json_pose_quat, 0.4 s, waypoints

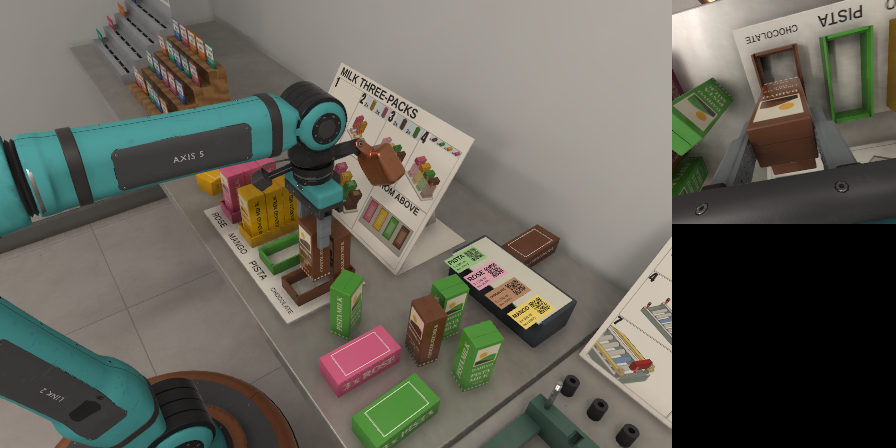R 393 1 139, -1 0 -100, -3 100 0, 48. Base. Camera 80 -555 694, 42 64 -64, 84 -54 0
{"arm": {"position": [0.393, 0.001, 0.139], "rotation": [0.004, 0.013, -1.000, 0.002], "gripper": 0.048}, "base": [0.000, 0.000, 0.000]}

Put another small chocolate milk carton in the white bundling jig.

{"arm": {"position": [0.398, 0.001, 0.128], "gripper": 0.044}}
